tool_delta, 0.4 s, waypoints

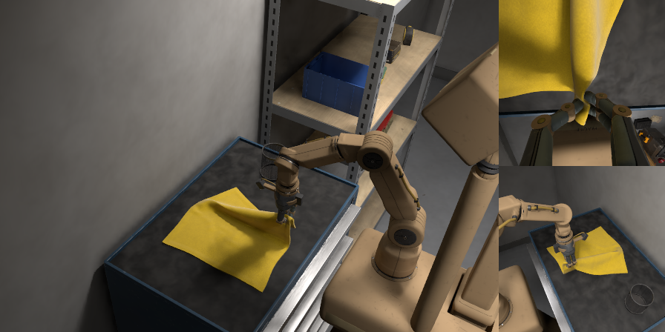R 140 1079 1041, 5 99 10, 46 -11 88, 0, tips 0 -5 118, 10 8 122, -10 9 122. Camera 1176, 2 65 76, 100 -4 0

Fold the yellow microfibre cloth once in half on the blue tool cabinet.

R493435507495499500500t500517490i500483492m500483491
